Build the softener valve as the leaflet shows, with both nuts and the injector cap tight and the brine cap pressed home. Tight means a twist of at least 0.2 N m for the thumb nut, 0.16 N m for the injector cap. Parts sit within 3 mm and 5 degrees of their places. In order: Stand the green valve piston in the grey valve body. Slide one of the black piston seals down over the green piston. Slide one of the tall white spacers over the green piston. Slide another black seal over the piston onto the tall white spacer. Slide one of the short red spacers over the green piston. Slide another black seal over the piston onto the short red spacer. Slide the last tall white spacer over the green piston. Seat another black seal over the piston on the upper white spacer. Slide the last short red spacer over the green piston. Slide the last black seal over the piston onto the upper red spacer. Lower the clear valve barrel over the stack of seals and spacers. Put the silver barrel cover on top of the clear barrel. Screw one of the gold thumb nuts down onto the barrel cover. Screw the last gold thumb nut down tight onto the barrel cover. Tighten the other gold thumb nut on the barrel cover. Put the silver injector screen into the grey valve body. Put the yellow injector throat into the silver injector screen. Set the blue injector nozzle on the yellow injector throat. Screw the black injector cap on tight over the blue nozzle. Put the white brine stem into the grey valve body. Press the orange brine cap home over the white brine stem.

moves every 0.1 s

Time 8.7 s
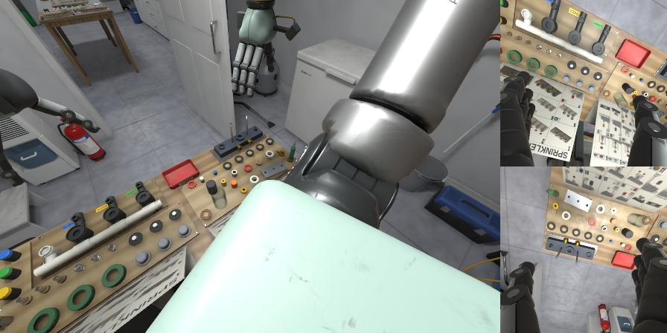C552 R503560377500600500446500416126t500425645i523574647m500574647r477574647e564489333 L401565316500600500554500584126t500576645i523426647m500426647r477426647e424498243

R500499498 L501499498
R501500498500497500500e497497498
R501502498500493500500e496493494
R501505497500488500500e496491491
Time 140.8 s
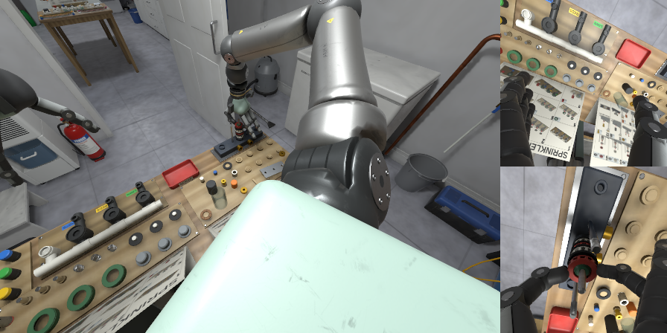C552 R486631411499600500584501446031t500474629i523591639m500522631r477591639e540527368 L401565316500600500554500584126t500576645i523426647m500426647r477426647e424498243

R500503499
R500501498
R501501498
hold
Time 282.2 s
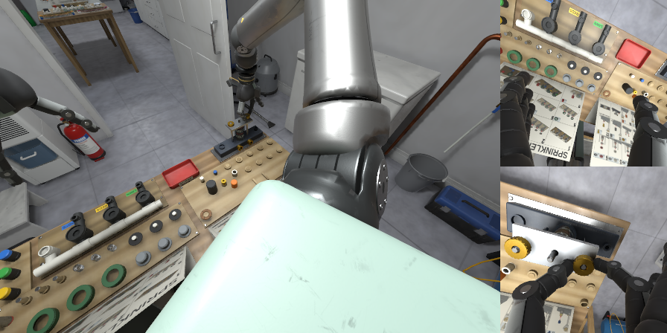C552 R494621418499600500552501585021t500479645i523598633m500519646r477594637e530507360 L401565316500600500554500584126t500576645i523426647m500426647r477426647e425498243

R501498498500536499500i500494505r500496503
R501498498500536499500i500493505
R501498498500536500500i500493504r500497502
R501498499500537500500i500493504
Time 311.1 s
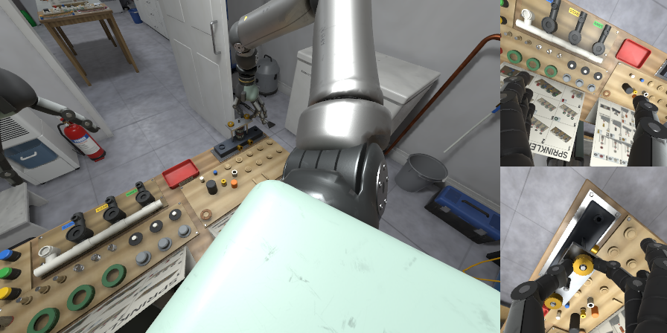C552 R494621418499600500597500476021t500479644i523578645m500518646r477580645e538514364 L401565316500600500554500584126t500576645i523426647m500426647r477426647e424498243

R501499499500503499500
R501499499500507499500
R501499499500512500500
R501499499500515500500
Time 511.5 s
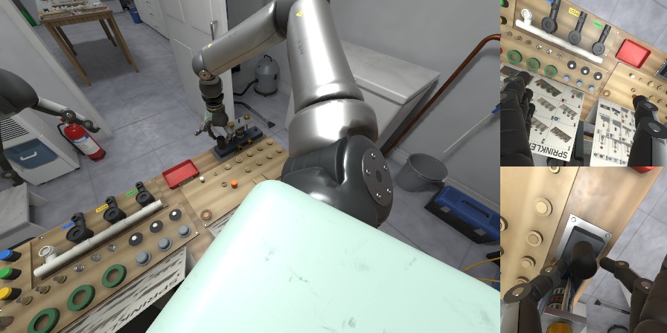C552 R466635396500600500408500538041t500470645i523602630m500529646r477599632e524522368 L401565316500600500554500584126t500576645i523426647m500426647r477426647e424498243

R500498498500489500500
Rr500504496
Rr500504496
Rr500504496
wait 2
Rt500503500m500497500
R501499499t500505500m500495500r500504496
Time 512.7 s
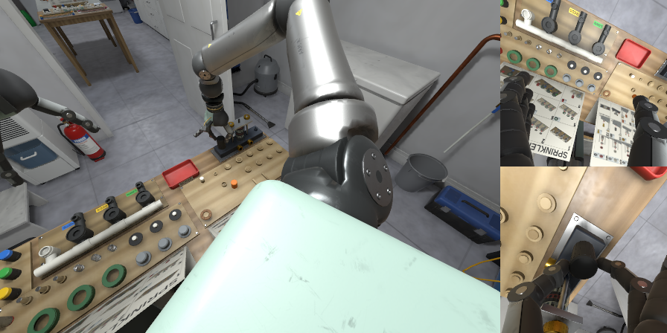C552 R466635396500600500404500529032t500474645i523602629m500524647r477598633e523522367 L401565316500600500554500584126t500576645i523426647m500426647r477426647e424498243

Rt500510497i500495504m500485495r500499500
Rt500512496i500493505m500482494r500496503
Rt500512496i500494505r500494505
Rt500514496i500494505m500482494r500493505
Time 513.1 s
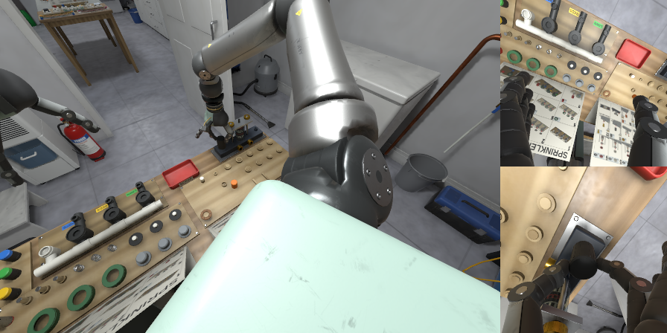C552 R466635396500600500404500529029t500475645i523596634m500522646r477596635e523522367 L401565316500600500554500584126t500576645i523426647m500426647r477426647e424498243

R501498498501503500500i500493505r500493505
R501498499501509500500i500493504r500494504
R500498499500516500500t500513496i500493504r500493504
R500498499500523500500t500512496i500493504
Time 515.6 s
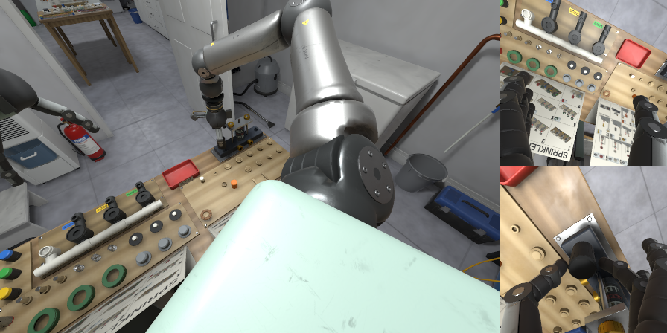C552 R466635397500600500482500598040t500470645i523579644m500527646r477579645e527528369 L401565316500600500554500584126t500576645i523426647m500426647r477426647e424498243

Ri500516491r500514492
R501499498500493500500m500501500r500514492
R501499499500484500500i500515490r500513491
R500499499500475500500i500510493r500511492
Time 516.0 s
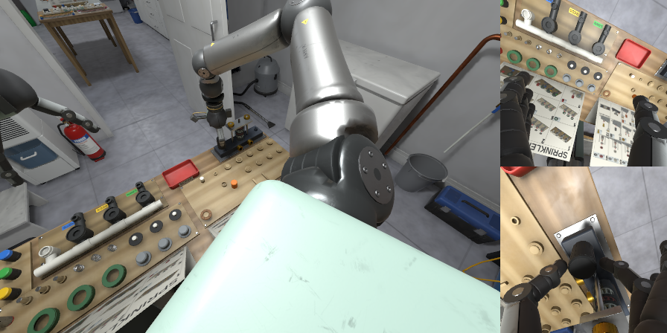C552 R466635397500600500466500594041t500469645i523597634m500528646r477595635e527527369 L401565316500600500554500584126t500576645i523426647m500426647r477426647e424498243

R500499499500468500500i500507494r500508493
R501498498501464500500i500504497
R501498498501464500500r500503498
R501499498500465500500i500503497
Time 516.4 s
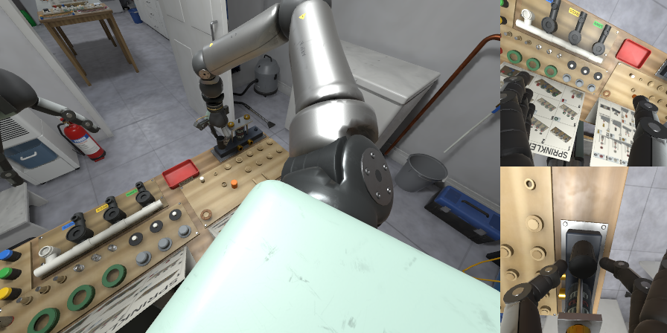C552 R466635397500600500427500568041t500469645i523601631m500528646r477601630e525524368 L401565316500600500554500584126t500576645i523426647m500426647r477426647e424498243

R500499499500466500500i500502498
R500498499500471500500
R501499498500479500500i500502498
R501499498500489500500
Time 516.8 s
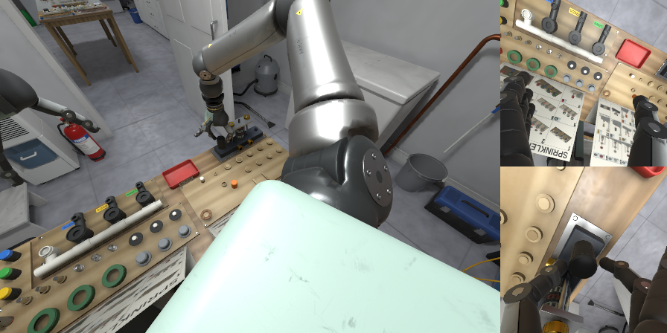C552 R466635397500600500404500529041t500469645i523601631m500528646r477602629e524522367 L401565316500600500554500584126t500576645i523426647m500426647r477426647e424498243

hold
R500498499
hold
Rt500502500i500502498m500499500
Rt500505500m500495500
R500499498
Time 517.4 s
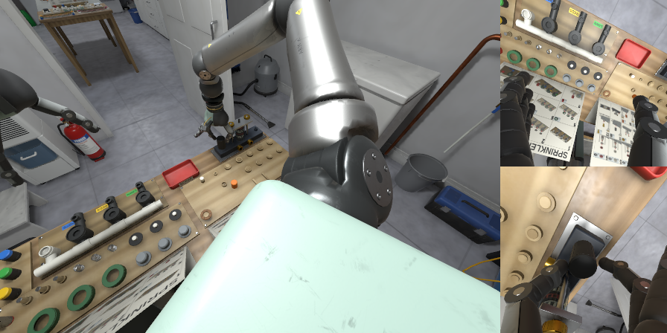C552 R466635397500600500404500529037t500472645i523600631m500526646r477602629e523521367 L401565316500600500554500584126t500576645i523426647m500426647r477426647e424498243

Rt500505500
Rt500501500m500499500
Rt500504499i500501499m500494499r500498501
Rt500509497i500498501m500487496r500494505
Rt500513496i500495504m500482494r500494505
Ri500494505r500494505
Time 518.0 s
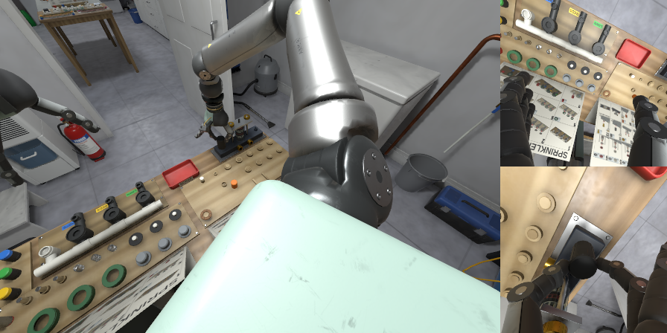C552 R466635397500600500404500529030t500474645i523598634m500522646r477599632e523521367 L401565316500600500554500584126t500576645i523426647m500426647r477426647e424498243

Rt500514496i500495504m500482494r500494505
R500498498500501500500i500497502r500493505
R500498498500506500500i500497502r500493504
R500498499500512500500r500493504
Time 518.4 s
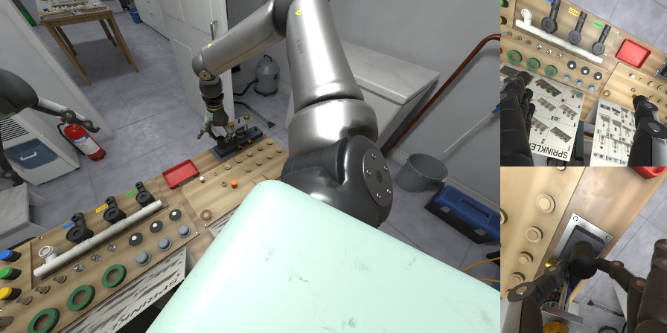C552 R466635396500600500405500530029t500475645i523591639m500522646r477592638e523522367 L401565316500600500554500584126t500576645i523426647m500426647r477426647e424498243

R500498499500520500500i500497502r500493504
R500498499501526500500r500493504
R500498498501529500500r500493504
R500498498500529500500t500513496m500483494r500493503
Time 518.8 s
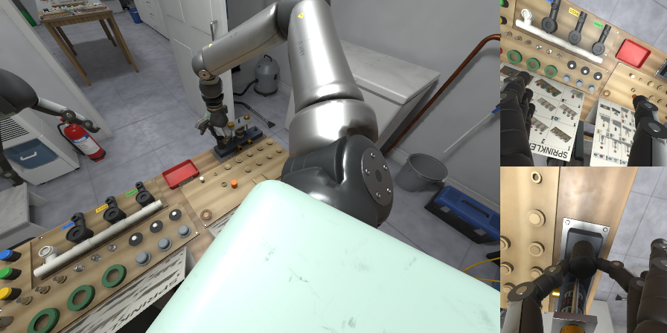C552 R466635397500600500420500559029t500475645i523588641m500522646r477584642e525524368 L401565316500600500554500584126t500576645i523426647m500426647r477426647e424498243

R500498498500529500500
R499498498500529500500
R500498498500529500500
R500498498500527500500
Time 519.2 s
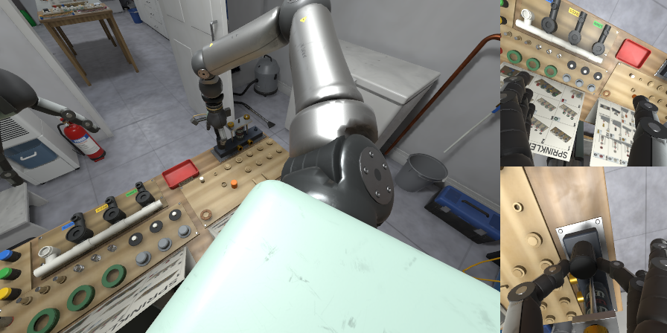C552 R466635396500600500458500591029t500475645i523587641m500522646r477578645e526526369 L401565316500600500554500584126t500576645i523426647m500426647r477426647e424498243

R500498498500522500500
R500498498500516500500
R500498498500509500500
hold
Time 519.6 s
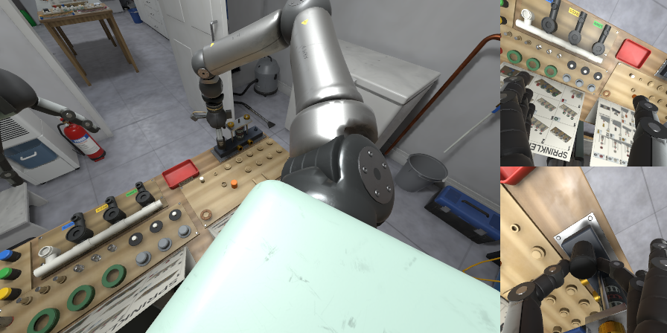C552 R466635396500600500481500598029t500475645i523587641m500522646r477578645e527527369 L401565316500600500554500584126t500576645i523426647m500426647r477426647e424498243

hold
Rt500509497m500487496
Rt500503499m500495499
Rt500499500m500501500
hold
Rt500499500
Rt500499500m500500499
Rt500497500i500501499m500503500r500502499
Rt500495500m500504500
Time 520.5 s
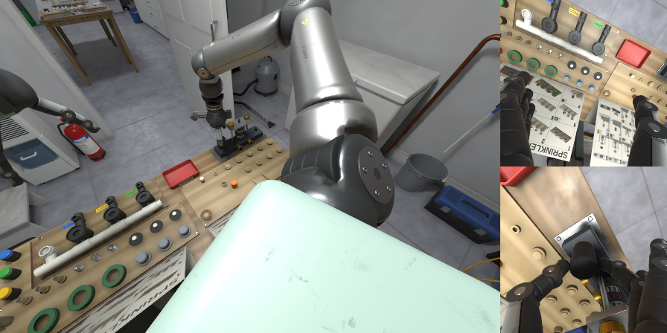C552 R466635396500600500482500598035t500472645i523587641m500526646r477578644e527527369 L401565316500600500554500584126t500576645i523426647m500426647r477426647e424498243

Rt500497500
Ri500507495r500510495
R501499499500499500500i500511492r500516491
R501499499500493500500i500511492
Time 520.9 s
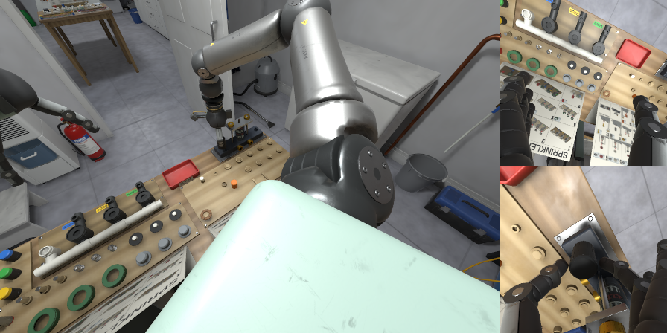C552 R466635397500600500480500598040t500470645i523595636m500528646r477590639e527527369 L401565316500600500554500584126t500576645i523426647m500426647r477426647e424498243

R500499499500484500500i500509493r500512492
R500498498501475501500i500505495r500509493
R500498498501468501500i500503497r500508494
R501498498500464500500
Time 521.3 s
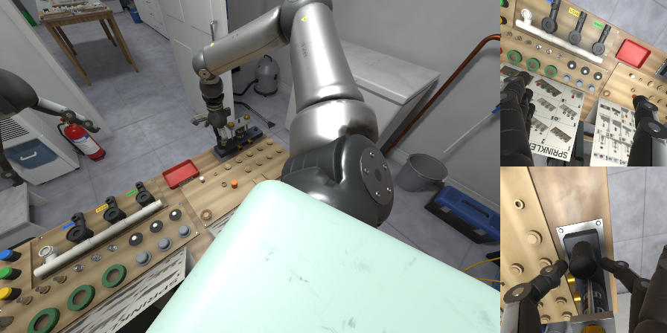C552 R466635396499600500448499586040t500470645i523600632m500528646r477600631e526525369 L401565316500600500554500584126t500576645i523426647m500426647r477426647e424498243

R500499498500464499500
R500499499500464500500i500503498
R501499499500465500500
R501499498500472500500i500504496
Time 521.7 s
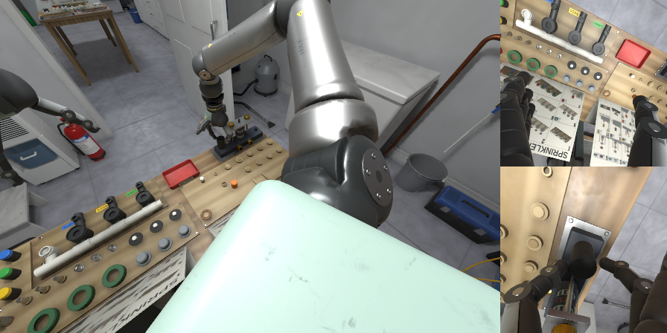C552 R466635396500600500409500542040t500470645i523601631m500528646r477603629e524522368 L401565316500600500554500584126t500576645i523426647m500426647r477426647e424498243

R501498498500480500500i500502498
R500498499500489500500
hold
hold
hold
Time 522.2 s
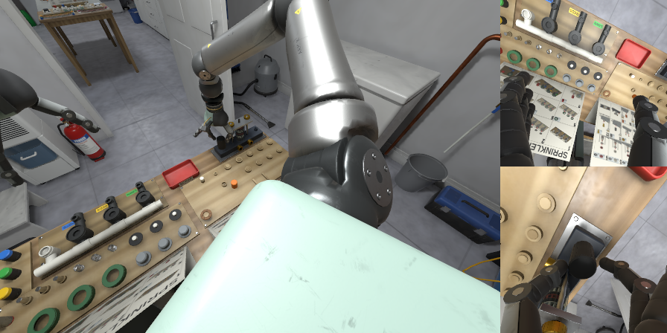C552 R466635396500600500404500529040t500470645i523603629m500528646r477603629e523521367 L401565316500600500554500584126t500576645i523426647m500426647r477426647e424498243

Rt500503500m500497500
Rt500505500m500496500
Rm500496500
Rt500505500m500496500
Rt500501500m500499500
Rt500505498i500497502m500493498r500499501
Rt500510497i500494505m500486496r500495504
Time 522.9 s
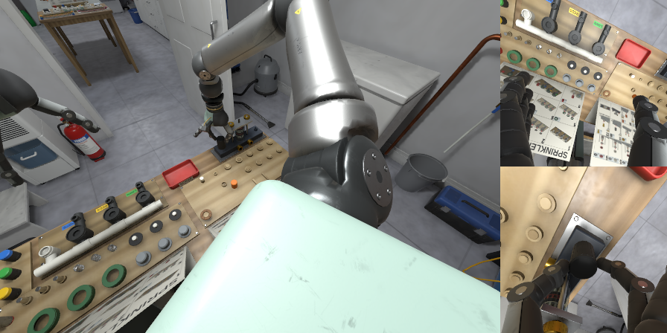C552 R466635396500600500404500529033t500473645i523602630m500524646r477602629e523521367 L401565316500600500554500584126t500576645i523426647m500426647r477426647e424498243

Rt500513496i500494505m500482494r500492506
Ri500494505r500493506
Rt500514496i500494505m500482494r500494505
R500499499500503500500i500493505r500493505
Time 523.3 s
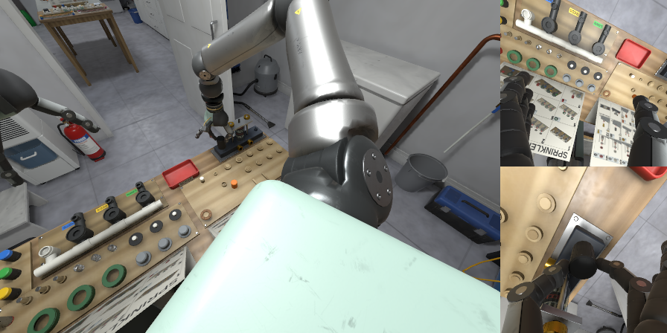C552 R466635396500600500404500529030t500475645i523595635m500522646r477595635e523521367 L401565316500600500554500584126t500576645i523426647m500426647r477426647e424498243

R500499499500509500500i500493504
R500499499501516500500i500493504m500483494
R500499499501523500500i500493504r500495503
R500498499500528500500i500493504r500494503
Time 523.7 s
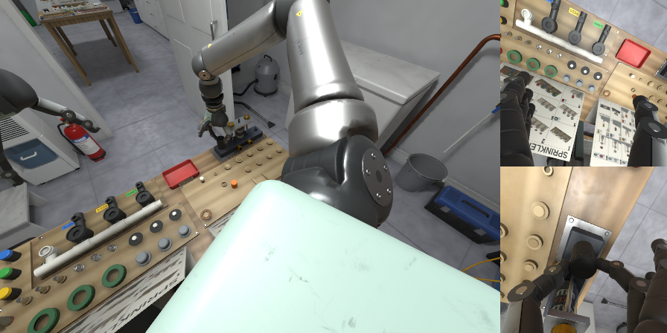C552 R466635397500600500413500550029t500475645i523587640m500522646r477589640e524523368 L401565316500600500554500584126t500576645i523426647m500426647r477426647e424498243

R500498499500529500500i500493504r500494503
R500499499500529500500i500493503r500495502
R500499499500529500500t500513496r500495502
R500499499500529500500r500495502
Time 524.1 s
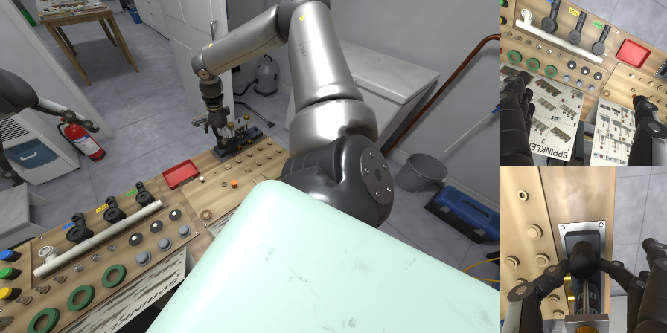C552 R466635397500600500439500579029t500475645i523580644m500522646r477582643e525525369 L401565316500600500554500584126t500576645i523426647m500426647r477426647e424498243

R501499499501529500500
R500498499501525500500
R500499499500520500500
R500499499500513500500
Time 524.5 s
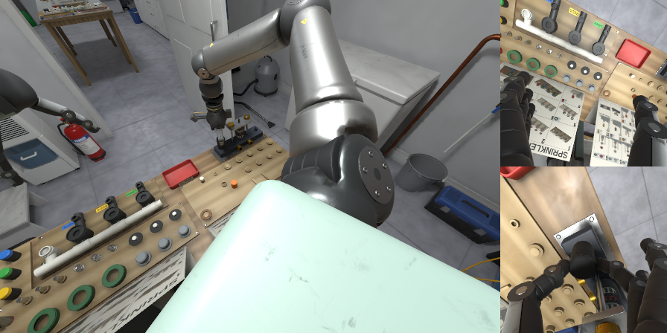C552 R466635397500600500474500597029t500475645i523578645m500522646r477578645e526527369 L401565316500600500554500584126t500576645i523426647m500426647r477426647e424498243

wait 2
Rt500510497m500487496
Rt500503499m500495499
Rt500499500m500501500
hold
Rt500499500m500501500
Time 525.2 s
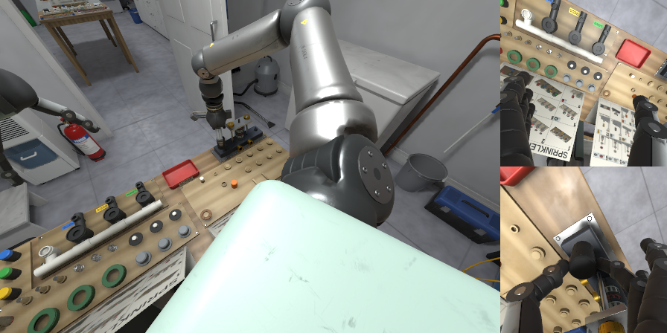C552 R466635397500600500482500598033t500472645i523578645m500524646r477578645e526527369 L401565316500600500554500584126t500576645i523426647m500426647r477426647e424498243

Rm500501500
Rt500497500i500502499m500503500r500502499
Rt500497500m500504500
Rt500497500m500503500
Rt500499500i500508496m500502500r500508496
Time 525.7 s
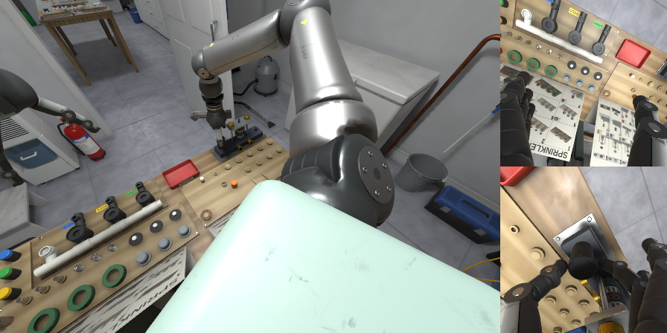C552 R466635397500600500482500598039t500470645i523579644m500527646r477580644e526527369 L401565316500600500554500584126t500576645i523426647m500426647r477426647e424498243

R501498499500499500500i500512493m500502500r500515491
R501498498500493500500i500518489r500516490
R500499498500484500500i500515491r500515490
R500499498500475500500i500509494r500511493
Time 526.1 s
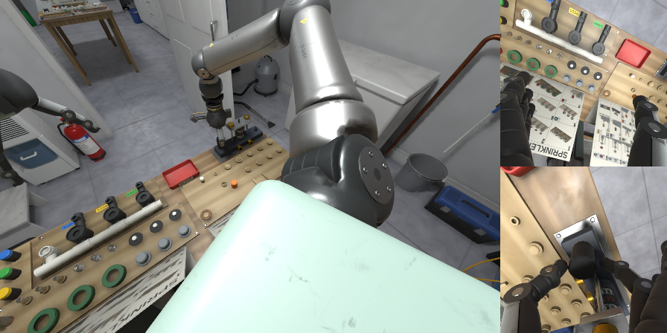C552 R466635397500600500465500594041t500470645i523598633m500528646r477597633e526527369 L401565316500600500554500584126t500576645i523426647m500426647r477426647e424498243

R500498498500468500500i500507495r500507495
R501498498500465501500
R501498498500464501500r500501499e497497499
R501499498500464500500
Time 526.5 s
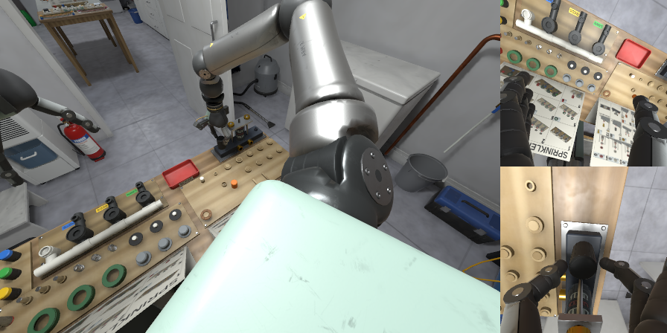C552 R466635396499600500422500563041t500470645i523602630m500529646r477602630e525524368 L401565316500600500554500584126t500576645i523426647m500426647r477426647e424498243

R501499499501465500500
R500499499500472500500
R501499498500480500500r500502498
R501499498500489500500
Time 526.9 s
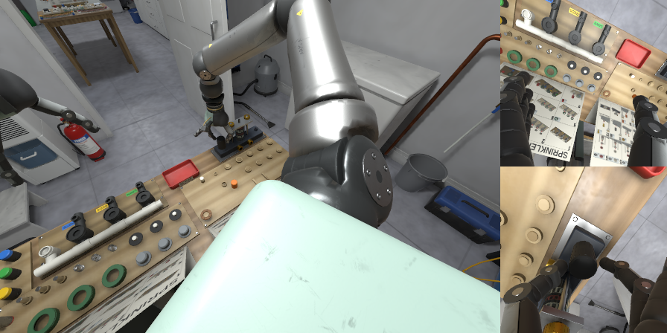C552 R466635396500600500405500530041t500470645i523602629m500529646r477601631e524522367 L401565316500600500554500584126t500576645i523426647m500426647r477426647e424498243

hold
R500498499
hold
Rt500502500m500499500r500502498
Rt500505500m500496500
hold
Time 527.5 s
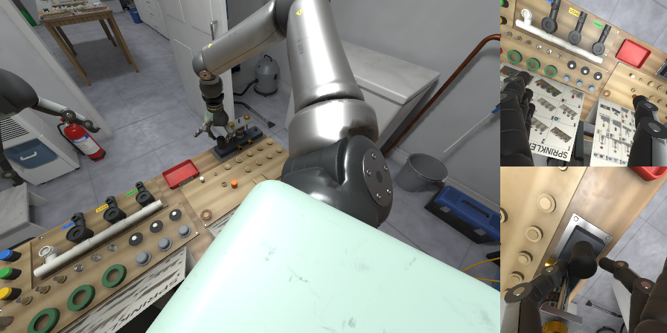C552 R466635396500600500404500529037t500472645i523602629m500527646r477601631e524522367 L401565316500600500554500584126t500576645i523426647m500426647r477426647e424498243

Rt500505500m500496500r500502498
R500499499t500500501m500496500
R500499499t500502500m500498500
Rt500506498i500498501m500492498r500501499
Rt500512496i500495504m500485495r500497502
Rt500514495i500494505m500483494r500494505
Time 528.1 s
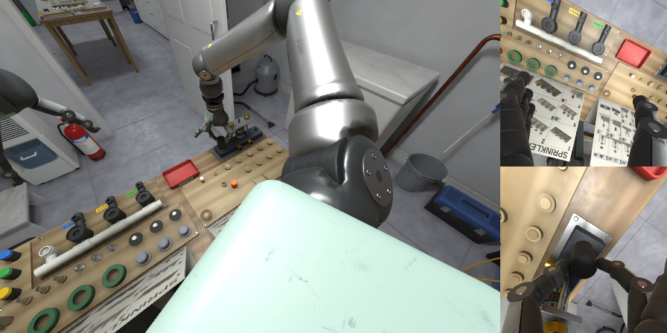C552 R466635397500600500404500529031t500474645i523600631m500523646r477599633e524522367 L401565316500600500554500584126t500576645i523426647m500426647r477426647e424498243

Rt500514496i500494505m500482494r500493505
R500498499501501500500i500494505r500495503
R500498499501506500500i500493505r500496503
R500499499500512500500i500493505r500494504
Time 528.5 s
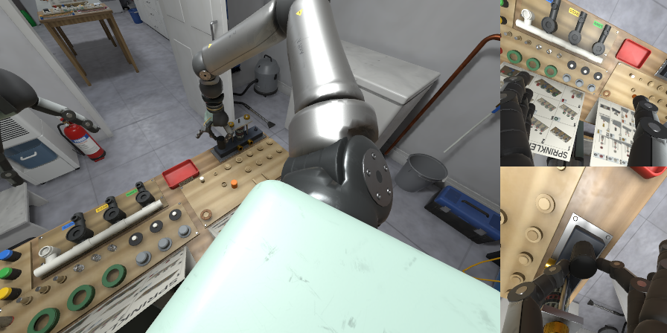C552 R466635397500600500405500533029t500475645i523593637m500522646r477591639e524522367 L401565316500600500554500584126t500576645i523426647m500426647r477426647e424498243

R500499499500520500500i500493504r500493504
R500498499500526500500i500493504r500497502
R500498499500529500500i500494503r500498501
R500499499500529500500i500494503r500498501
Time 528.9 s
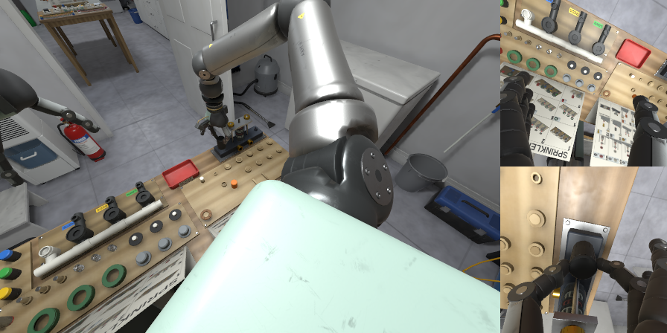C552 R466635397500600500423500564029t500475645i523585642m500522646r477586642e525524368 L401565316500600500554500584126t500576645i523426647m500426647r477426647e424498243

R500498499500529500500i500494503r500498501
R500498499500529500500
R500499499500528500500i500496502r500498501
R500498499501527500500
